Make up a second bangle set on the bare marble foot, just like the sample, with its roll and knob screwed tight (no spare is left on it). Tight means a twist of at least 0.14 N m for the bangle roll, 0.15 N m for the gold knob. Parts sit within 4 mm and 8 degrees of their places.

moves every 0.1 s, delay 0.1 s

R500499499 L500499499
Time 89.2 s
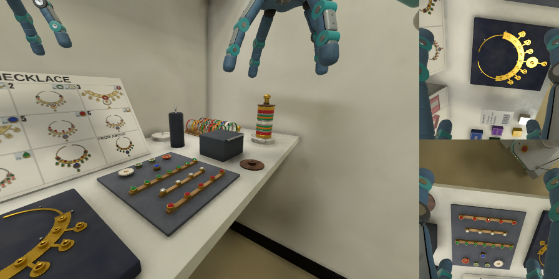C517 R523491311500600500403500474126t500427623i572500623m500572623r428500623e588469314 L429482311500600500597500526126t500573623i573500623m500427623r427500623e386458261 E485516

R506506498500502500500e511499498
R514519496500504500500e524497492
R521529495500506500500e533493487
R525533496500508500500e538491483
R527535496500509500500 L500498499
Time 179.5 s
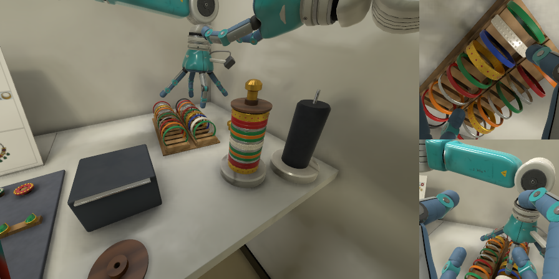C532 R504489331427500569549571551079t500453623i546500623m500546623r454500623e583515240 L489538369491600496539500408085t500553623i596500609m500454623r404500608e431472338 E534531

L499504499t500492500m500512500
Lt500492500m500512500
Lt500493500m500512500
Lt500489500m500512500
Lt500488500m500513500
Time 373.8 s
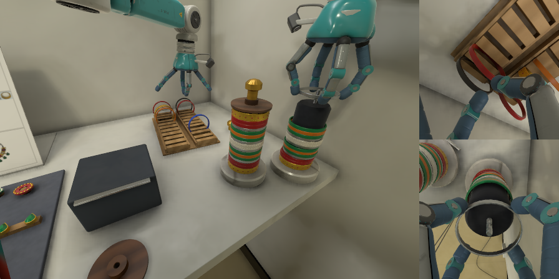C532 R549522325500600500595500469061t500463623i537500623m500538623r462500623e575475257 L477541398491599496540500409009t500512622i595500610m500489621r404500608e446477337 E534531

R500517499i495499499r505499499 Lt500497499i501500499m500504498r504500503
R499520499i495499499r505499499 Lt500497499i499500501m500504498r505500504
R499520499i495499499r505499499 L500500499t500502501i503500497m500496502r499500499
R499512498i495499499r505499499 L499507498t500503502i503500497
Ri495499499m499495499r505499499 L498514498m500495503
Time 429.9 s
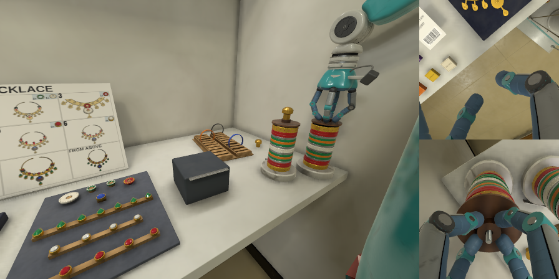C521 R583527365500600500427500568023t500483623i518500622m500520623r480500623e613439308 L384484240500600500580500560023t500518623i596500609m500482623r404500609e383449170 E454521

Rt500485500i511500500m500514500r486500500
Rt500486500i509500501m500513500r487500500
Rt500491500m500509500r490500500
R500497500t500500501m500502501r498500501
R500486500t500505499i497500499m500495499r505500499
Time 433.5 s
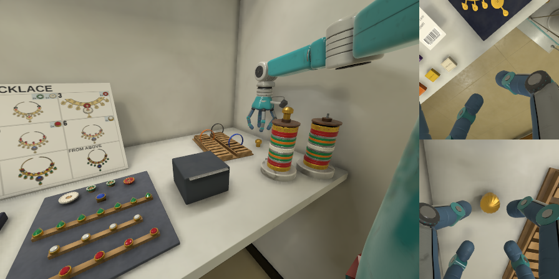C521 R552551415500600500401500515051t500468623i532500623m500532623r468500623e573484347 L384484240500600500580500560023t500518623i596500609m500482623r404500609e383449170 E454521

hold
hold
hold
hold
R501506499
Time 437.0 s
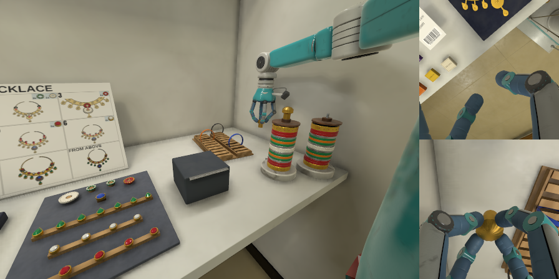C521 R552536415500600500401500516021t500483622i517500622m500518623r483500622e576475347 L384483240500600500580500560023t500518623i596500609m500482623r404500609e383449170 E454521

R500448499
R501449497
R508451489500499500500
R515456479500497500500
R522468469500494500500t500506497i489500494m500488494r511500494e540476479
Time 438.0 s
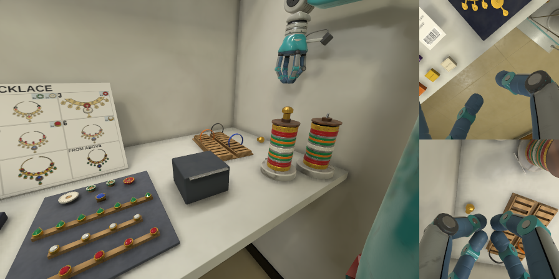C521 R567502390500600500400500498011t500488623i512500623m500512623r488500623e605449325 L384483240500600500580500560023t500518623i596500609m500482623r404500609e383449170 E454521

R529499455500491500500i501500501m500501501r499500501
R527500457499492500500
R523507462499493500500
R519514468499494500500
R511516482500496500500
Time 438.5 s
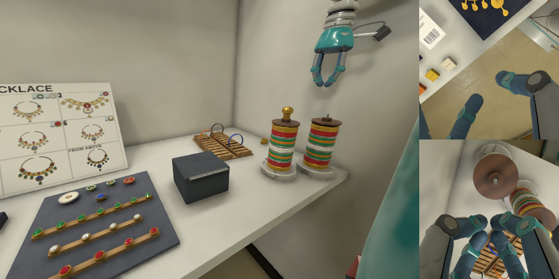C521 R581505368500600500401500483010t500488623i511500623m500511623r489500623e614437303 L384483240500600500580500560023t500518623i596500609m500482623r404500609e383449170 E454521

R503514495
R500509500
R500502501499500500500
hold
hold
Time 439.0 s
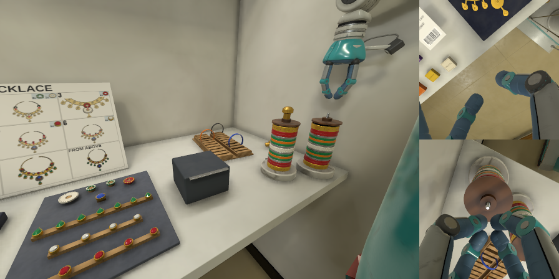C521 R583510365500600500402500481010t500488623i511500623m500511623r488500623e614437303 L384483240500600500580500560023t500518623i596500609m500482623r404500609e383449170 E454521

hold
hold
hold
hold
hold
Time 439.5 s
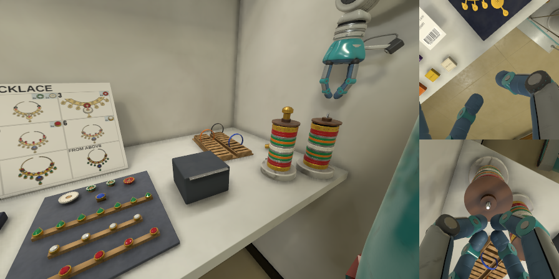C521 R583510365500600500402500481010t500488623i511500623m500511623r488500623e614437303 L384483240500600500580500560023t500518623i596500609m500482623r404500609e383449170 E454521

hold
hold
hold
hold
hold
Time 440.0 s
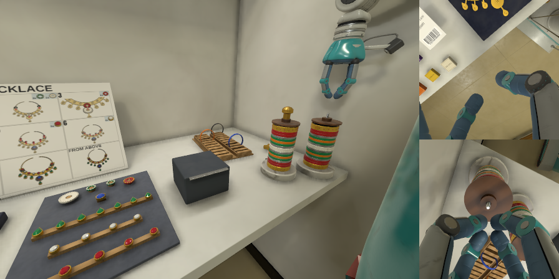C521 R583510365500600500402500481010t500488623i511500623m500511623r488500623e614437303 L384483240500600500580500560023t500518623i596500609m500482623r404500609e383449170 E454521

hold
hold
hold
Rt500493503i511500504m500508503r489500504
Rt500474506i536500506m500527506r464500506
Rt500459505i559500499m500545504r441500499
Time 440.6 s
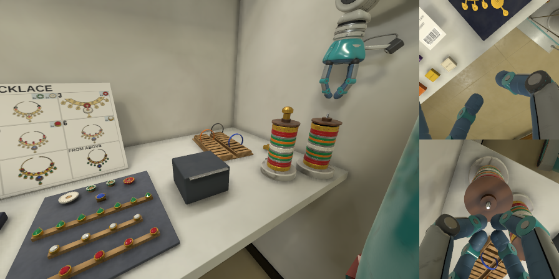C521 R583510365500600500402500481018t500484625i517500626m500515625r483500626e614437303 L384483240500600500580500560023t500518623i596500609m500482623r404500609e383449170 E454521

Rt500454499i570500484m500550498r431500484
Rt500464495i552500481m500539494r449500481
hold
Rt500490497i511500492
Rt500496498i505500495r494500495
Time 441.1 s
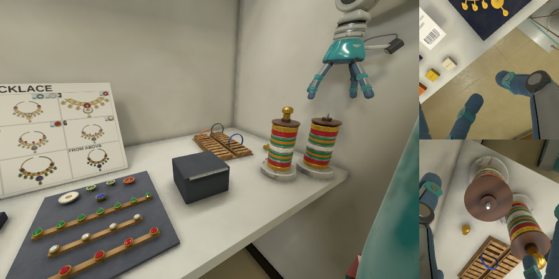C521 R583510365500600500402500481126t500430625i592500612m500571624r409500613e614437303 L384483240500600500580500560023t500518623i596500609m500482623r404500609e383449170 E454521

Ri504500497r496500497
R501494500e502498500 L501495499e499500501
R501487500r498500499e501490500 L501488499e498498502
R500481500e499481500 L500481500e498493503
R500476500e499477499 L500475500e498489504
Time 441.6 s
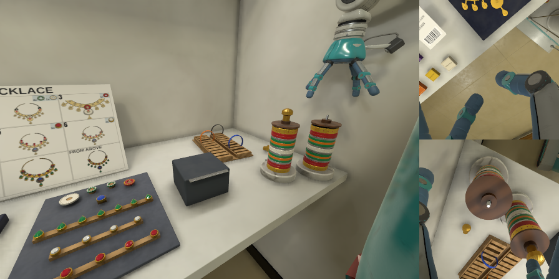C521 R583510365500600500402500481126t500427623i596500609m500573623r404500608e614436303 L384483240500600500580500560023t500518623i596500609m500482623r404500609e382450171 E454521

R501473500e499476498 L501472499e499486504
R501475500e500478499 L501475499e499485503
R500477499e500479500 L500478500e499484502
R500479500e500478500 L500479500e499484501
R500478500e499478500 L500478499e499484502
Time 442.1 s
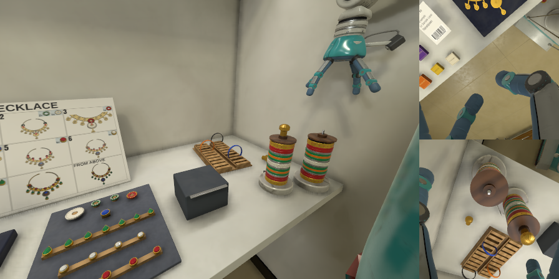C521 R583509365500600500402500481126t500427623i596500608m500573623r404500609e614435303 L384482240500600500580500560023t500518623i596500609m500482623r404500609e382454172 E454521

R500478499e500479500 L501478500e499484502
R501478499e500478499 L501478500e499484502
R501480500e499478500 L500480499e499486501
R500486500e499480502 L500486499e499489500
Re499489501 Le498496501
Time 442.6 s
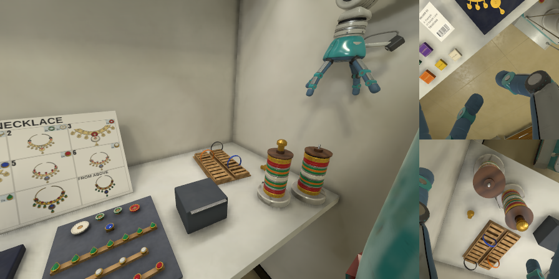C521 R583509366500600500402500481126t500427623i596500608m500573623r404500609e613435303 L384483240500600500580500560023t500518623i596500609m500482623r404500609e381457173 E454521

hold
L501498500
hold
R501497499
R500498500500501500500t500505500m500496500
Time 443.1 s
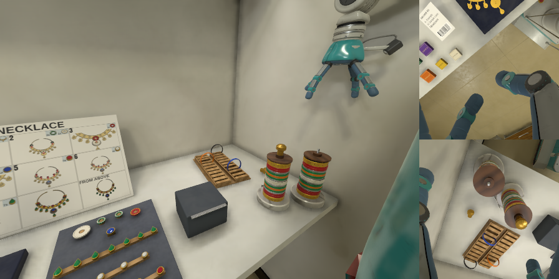C521 R583511365500600500402500481126t500427623i596500608m500573623r404500609e613436303 L384484240500600500580500560023t500518623i596500609m500482623r404500609e381459173 E454521

R495502502500505500500t500513500m500488500
R490506504500511500500t500512500m500488500
R486508505500515500500t500510500m500489500
R484509505500517500500t500507500m500489500
R483510505500518500500t500505500m500489500
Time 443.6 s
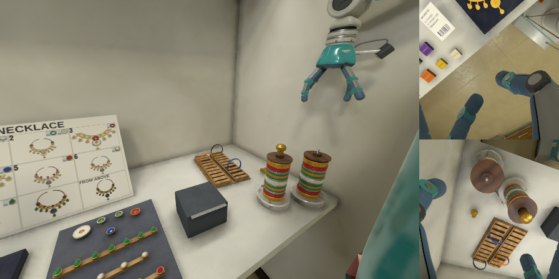C521 R579513367500600500400500495106t500440623i596500608m500560623r404500609e612437307 L384484240500600500580500560023t500518623i596500609m500482623r404500609e381459173 E454521

R482510505501519500500t500505500m500489500
R482511506501519500500t500505500m500489500
R482511506500519500500t500507500m500489500
R483511507500519501500t500508500m500488500
R485511507500518500500t500508500m500488500
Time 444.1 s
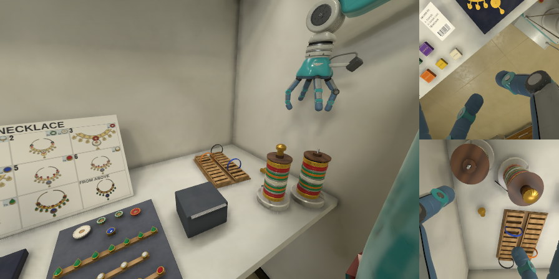C521 R568521371500600500406500534078t500451623i596500608m500542624r404500609e609444317 L384484240500600500580500560023t500518623i596500609m500482623r404500609e381459173 E454521

R486511508500518500500t500508500m500488500
R487511509500519500500t500509500m500494500
R488511508500519500500t500512500m500495500
R490511508501519500500m500498500
R492510508501518501500t500505498i499500501m500490497
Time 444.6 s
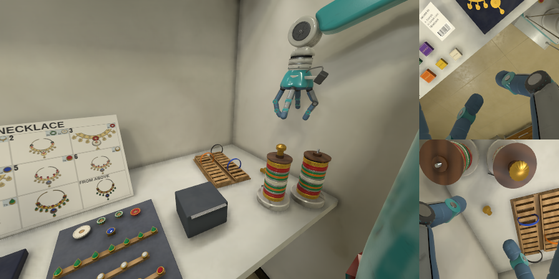C521 R561527375500600499422501562053t500463624i596500608m500530624r404500609e606450324 L384484240500600500580500560023t500518623i596500609m500482623r404500609e381459173 E454521

R494509508500518501500t500504500i500500499m500499500
R495508508500519501500t500505499i499500501m500494498
R496508509500519501500t500510498i495500504m500489496r503500503
R496509509500518502500t500501500i501500500m500503500r500500499
R497509509501518502500r499500499
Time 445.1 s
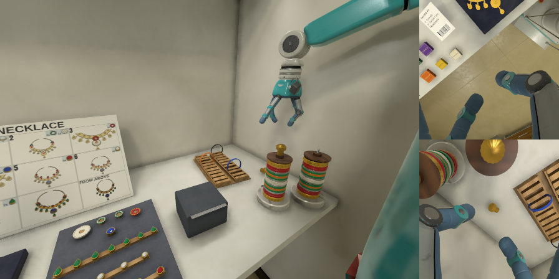C521 R557534380498600500452499588031t500475622i594500610m500520621r405500610e603457329 L384484240500600500580500560023t500518623i596500609m500482623r404500609e381459173 E454521

R498508509501519502500m500509503r498500498
R499508508500519502500
R500508509500518502500
R501508511500518501500
R502508511501518501500
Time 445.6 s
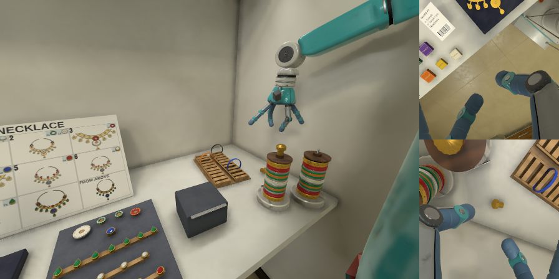C521 R556540386495600501485498599043t500472623i596500609m500528623r404500608e601462332 L384484240500600500580500560023t500518623i596500609m500482623r404500609e381459173 E454521

R502509510501519502500
R503509509500519502500
R504509509500518502500
R504509510501518502500
R503508511501518502500
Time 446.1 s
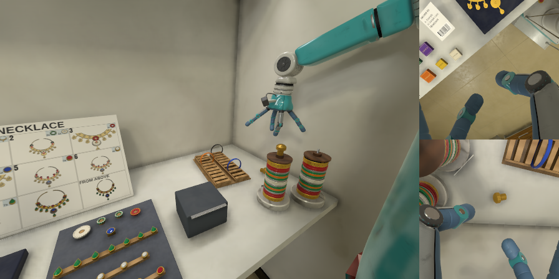C521 R557546392493600504521498598043t500472623i596500609m500528623r404500608e599466334 L384484240500600500580500560023t500518623i596500609m500482623r404500609e381459173 E454521

R502509511500518501500
R503510511500519501500
R504509511501519502500
R504509510501518502500
R504509508500518502500e495504503
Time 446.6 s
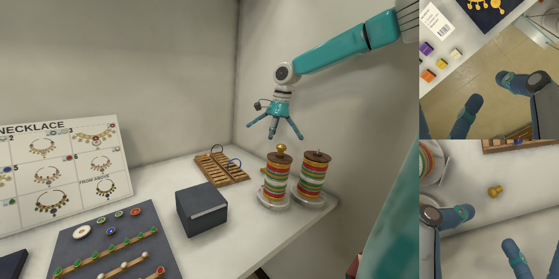C521 R558552398492599507554498584043t500472623i596500609m500528623r404500608e597471337 L384484240500600500580500560023t500518623i596500609m500482623r404500609e381459173 E454521

R503509506500518502500
R501512507501516501500
R501518507501514501500
R502526505500508501500
R503533503
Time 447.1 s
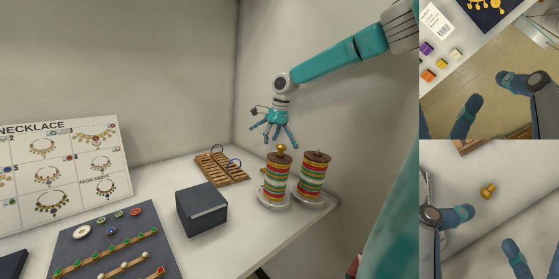C521 R559559402492599510576500565043t500472623i596500609m500528623r404500608e594475339 L384484240500600500580500560023t500518623i596500609m500482623r404500609e381459173 E454521

R503536501
R502535500
R501530499
R499524499
R499513500
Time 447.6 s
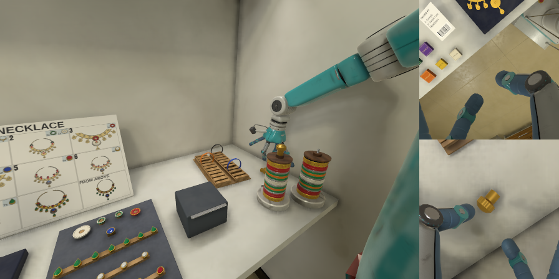C521 R560578403491599510577500564043t500472623i596500609m500528623r404500608e589488340 L384484240500600500580500560023t500518623i596500609m500482623r404500609e381459173 E454521

R500503500
hold
hold
R500506498500501500500
R500514498
R500515498500501500500
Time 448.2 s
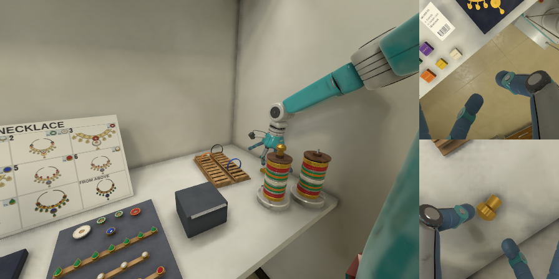C521 R560583403492599510577500564043t500472623i596500609m500528623r404500608e588492341 L384484240500600500580500560023t500518623i596500609m500482623r404500609e381459173 E454521

R500511500
R500510500
R500509500
R501508500
R501507500
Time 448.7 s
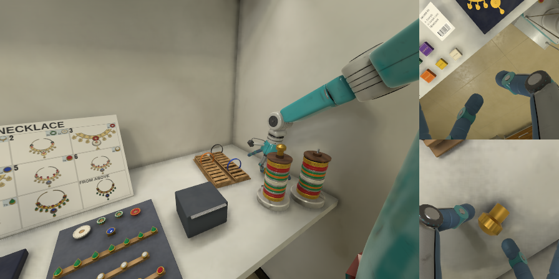C521 R560591403492599510578500563043t500472623i596500609m500528623r404500608e584499340 L384484240500600500580500560023t500518623i596500609m500482623r404500609e381459173 E454521

R500504500
hold
hold
hold
Rt500508501m500491500
Rt500511501m500487500
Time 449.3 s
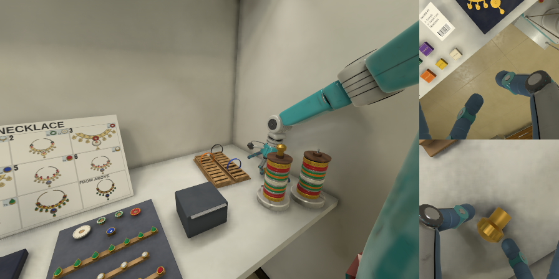C521 R559593403492599510578500563043t500472623i596500609m500528623r404500608e583500340 L384484240500600500580500560023t500518623i596500609m500482623r404500609e381459173 E454521

Rt500512500m500487500
Rt500504498m500494498r501500501
Rt500507496i497500503m500489494r503500503
Rt500511494i495500504m500483490r505500504
Rt500512494i495500504m500483491r505500504
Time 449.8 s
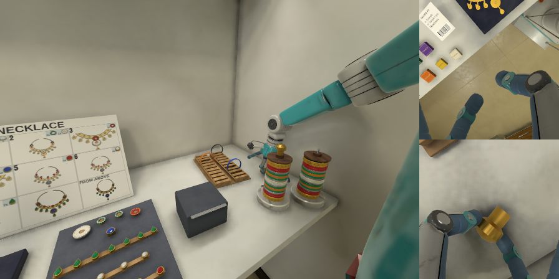C521 R559593403492599510578500563024t500481623i596500609m500519623r404500609e583500340 L384484240500600500580500560023t500518623i596500609m500482623r404500609e381459173 E454521

Ri495500504m500484493r505500504
Ri495500504m500485493r505500504
Rt500511495i495500504r505500504
Ri494500504m500484492r506500504
R501496500r506500504
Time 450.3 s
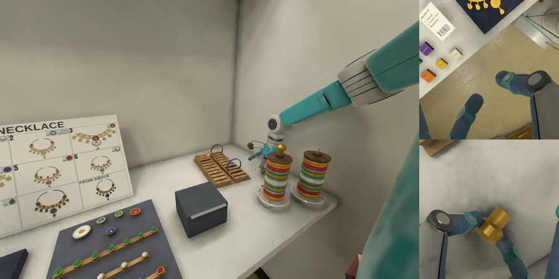C521 R559593403492599510578500563022t500482623i587500616m500518623r413500616e583500340 L384484240500600500580500560023t500518623i596500609m500482623r404500609e381459173 E454521

R501492500
R501488499i497500502r504500502
R501486499i496500502
R500483500
R499480501i498500501r503500501
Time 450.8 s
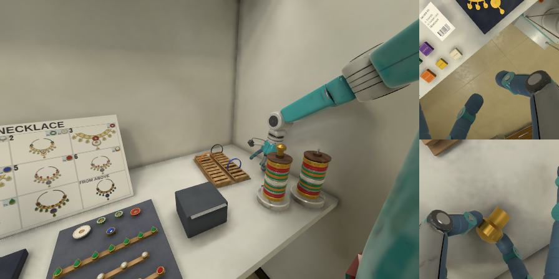C521 R560589403492599510578500563022t500482623i581500620m500518623r419500620e586495340 L384484240500600500580500560023t500518623i596500609m500482623r404500609e381459173 E454521

R500478500i498500501r504500502
R501477499e507481500
R501482499i498500501r503500501
R501490499
hold
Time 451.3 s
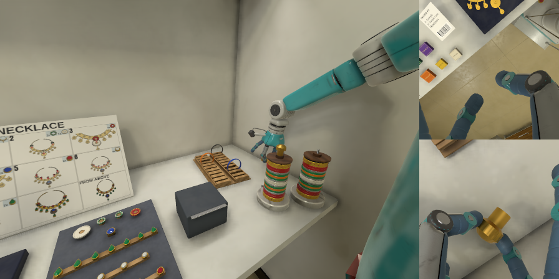C521 R560579403492599510578500563022t500482623i578500621m500518623r424500622e589489341 L384484240500600500580500560023t500518623i596500609m500482623r404500609e381459173 E454521

hold
hold
R498485498
R495472496500499499500
R493473495500495496500
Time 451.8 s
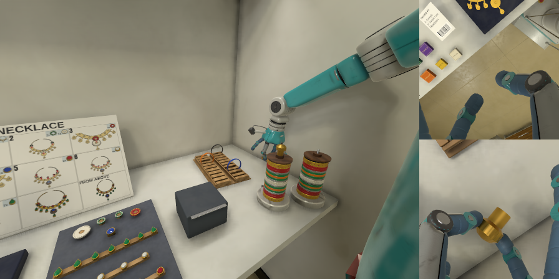C521 R559575403492599510578500563022t500482623i578500621m500518623r425500622e590487340 L384484240500600500580500560023t500518623i596500609m500482623r404500609e381459173 E454521

R491481494500489494500
R487486494500486493500
R484488493500486492500
R483490492500486491500
R484491491500486492500
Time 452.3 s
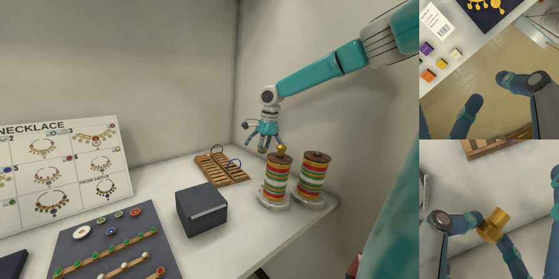C521 R551566399504599510559490580022t500482623i578500621m500518623r425500622e588480342 L384484240500600500580500560023t500518623i596500609m500482623r404500609e381459173 E454521

R484492492499486492500
R483492492499486492500
R482492492500486492500
R483492491500486492500
R485492491500486492500
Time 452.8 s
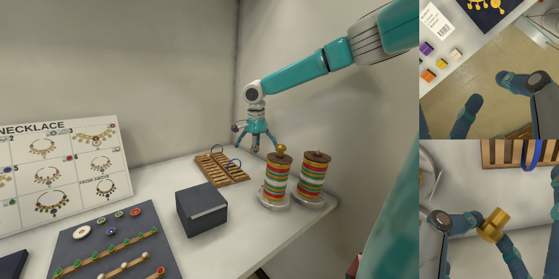C521 R543563395515598512536483592022t500482623i578500621m500518623r425500622e584480343 L384484240500600500580500560023t500518623i596500609m500482623r404500609e381459173 E454521

R485492491500485492500
R483492490500486492500
R482492490500486491500
R482491490500486491500e486497504
R482491489500486492500
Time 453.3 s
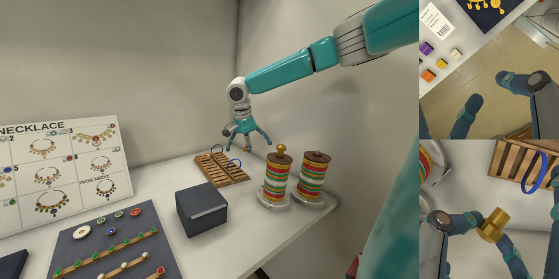C521 R534560390527595518507480598022t500482623i578500621m500518623r425500622e578481346 L384484240500600500580500560023t500518623i596500609m500482623r404500609e381459173 E454521

R483491491500486492500
R484491492500486492500
R484491491500486492500
R483491490500486492500
R484492491500486491500
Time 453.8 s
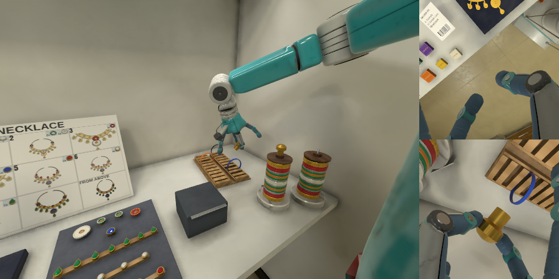C521 R524555385536589527474481595022t500482623i578500621m500518623r425500622e568480348 L384484240500600500580500560023t500518623i596500609m500482623r404500609e381459173 E454521

R484492492500486492500
R484492492500486492500
R484492491500486492500
R484492491500486492500
R484491491500486492500
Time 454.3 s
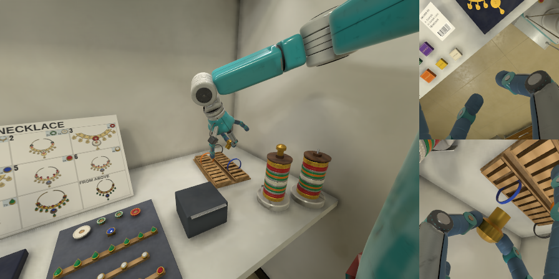C521 R516552381541584537450487585022t500482623i578500621m500518623r425500622e561481349 L384484240500600500580500560023t500518623i596500609m500482623r404500609e381459173 E454521

R484492490499486492500
R484492491500487492500
R486493492500488493500
R489494493500490494500e488496500
R495496496500495497500
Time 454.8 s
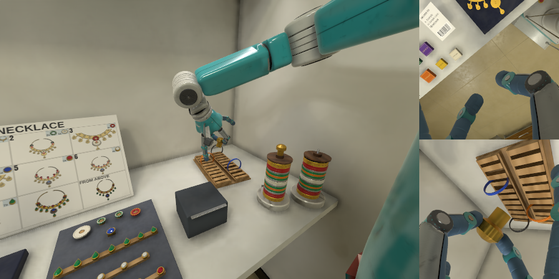C521 R507548377542577548428497569022t500482623i578500621m500518623r425500622e552480349 L384484240500600500580500560023t500518623i596500609m500482623r404500609e381459173 E454521

R499497498
R501498499500500500500
hold
B499500500
B493500500
B482500500
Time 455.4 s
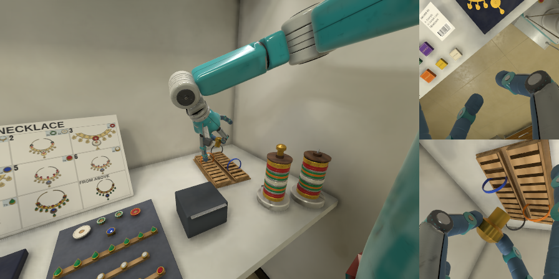C521 R506548376542577548427498568022t500482623i578500621m500518623r425500622e552479348 L384484240500600500580500560023t500518623i596500609m500482623r404500609e382459173 E454521

B469500500
B458500502
B449499503
B443499502
B439499501
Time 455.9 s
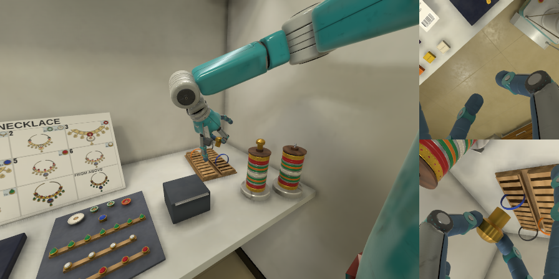C521 R506548376542577548427498568022t500482623i578500621m500518623r425500622e551479349 L384484240500600500580500560023t500518623i596500609m500482623r404500609e381459173 E454521

B439500500
B442500500
B448500500
B457500500
B468500500
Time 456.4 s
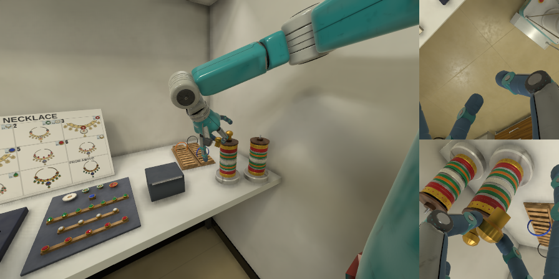C521 R506548376542577548427497568022t500482623i578500621m500518623r425500622e550480349 L384484240500600500580500560023t500518623i596500609m500482623r404500609e381459174 E454521

B481500500
hold
hold
hold
hold
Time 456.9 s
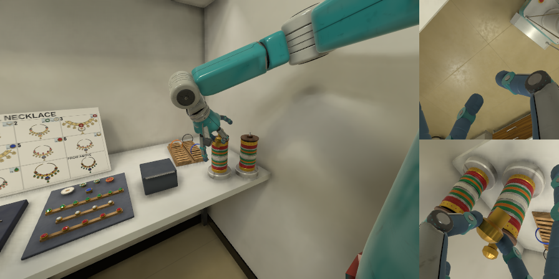C521 R506548376542577548427498568022t500482623i578500621m500518623r425500622e551479349 L384484240500600500580500560023t500518623i596500609m500482623r404500609e382459173 E454521

hold
hold
hold
R500501498503494499500 B500500500
R501503495505488498500
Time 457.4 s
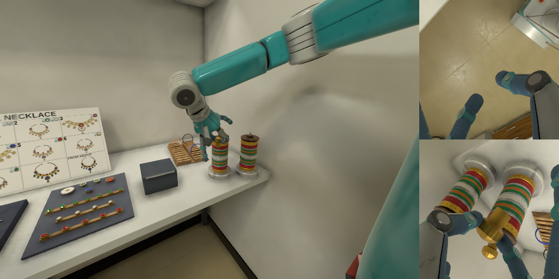C521 R506548376542576549426497567022t500482623i578500621m500518623r425500622e552480349 L384484240500600500580500560023t500518623i596500609m500482623r404500609e382459173 E454521

R502503494506486497500 L502498498
R502504495506485497500
R501505496506485498500
R501504496506486498500
R502504496507486497500
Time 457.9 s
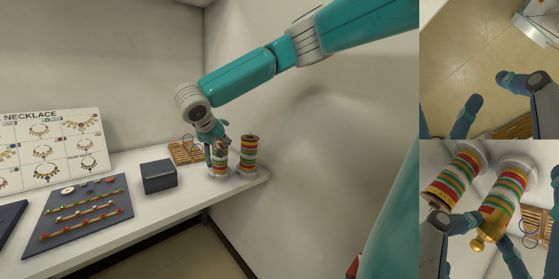C521 R506551374529568567410495544022t500482623i578500621m500518623r425500622e554481349 L384484240500600500580500560023t500518623i596500609m500482623r404500609e381459173 E454521

R503504496507486497500
R503504496506486498500
R502505496506486498500
R501505496506485498500
R501505496505485498500e505499500
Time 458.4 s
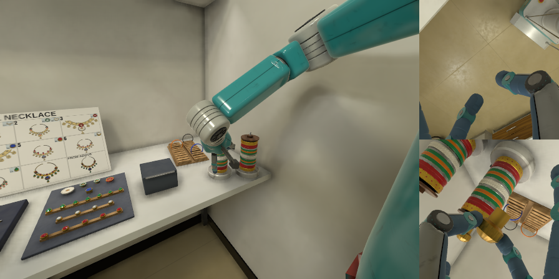C521 R507555373512558581402496518022t500482623i578500621m500518623r425500622e558483349 L384484240500600500580500560023t500518623i596500609m500482623r404500609e381459173 E454521

R502506497504485499500
R502507498504485500500t500510496i499500500m500483491
R503508497504485500500
R502508497504485499500
R501507498504485500500t500511495i498500501m500484492
